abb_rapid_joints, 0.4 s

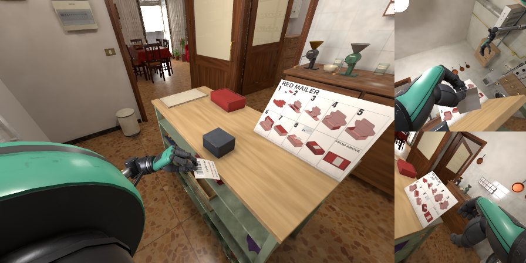R joints 47 65 -17 126 61 -64 27, 515 -214 1173, 44 16 -88, 83 31 47, 49, tips 15 14 124, 21 79 126, 4 79 125, -13 80 122, -27 82 109. L joints -35 38 27 105 -22 68 72, 342 307 958, 55 -75 -37, -23 29 -93, 0, tips 16 -42 123, 24 -52 125, 6 -54 125, -10 -42 56, -22 -42 51. Torso joints 281. Base. Head 41 32. Camera 106 58 1351, 59 55 -59, 65 -76 -6
T_ROB_R: MoveAbsJ [46.8,64.8,-17.5,126.2,60.8,-63.8,27.0], vmax, fine, tool0;
T_ROB_R: g_MoveTo 49.5;
T_ROB_R: Set_thumb [14.9,14.5,124.2];
T_ROB_R: Set_index [21.2,79.1,125.7];
T_ROB_R: Set_middle [3.7,78.8,125.3];
T_ROB_R: Set_ring [-12.6,79.6,121.7];
T_ROB_R: Set_little [-27.1,81.7,108.8];
T_ROB_L: MoveAbsJ [-34.9,38.4,26.8,105.1,-21.9,68.2,71.7], vmax, fine, tool0;
T_ROB_L: g_MoveTo 0.0;
T_ROB_L: Set_thumb [15.5,-41.7,123.4];
T_ROB_L: Set_index [23.8,-51.8,125.0];
T_ROB_L: Set_middle [6.3,-53.6,124.8];
T_ROB_L: Set_ring [-10.1,-42.4,56.1];
T_ROB_L: Set_little [-21.8,-41.5,51.4];
Set_torso [280.5];
Set_base [0.0,0.0,0.0];
Set_head [40.6,32.2];

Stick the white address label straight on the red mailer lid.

T_ROB_R: g_MoveTo 49.3;
T_ROB_R: Set_thumb [15.0,14.5,124.2];
T_ROB_R: Set_index [21.3,79.0,125.7];
T_ROB_R: Set_ring [-12.6,79.4,121.6];
T_ROB_R: Set_little [-27.1,81.8,108.8];
T_ROB_L: MoveAbsJ [-35.4,38.7,26.6,106.1,-22.1,68.7,71.9], vmax, fine, tool0;
T_ROB_L: g_MoveTo 0.2;
T_ROB_L: Set_thumb [17.7,-52.9,119.3];
T_ROB_L: Set_index [22.2,-45.2,122.5];
T_ROB_L: Set_middle [6.1,-47.9,121.7];
T_ROB_L: Set_ring [-10.2,-42.6,55.8];
T_ROB_L: Set_little [-21.2,-40.7,52.2];
Set_base [-0.2,0.0,0.0];
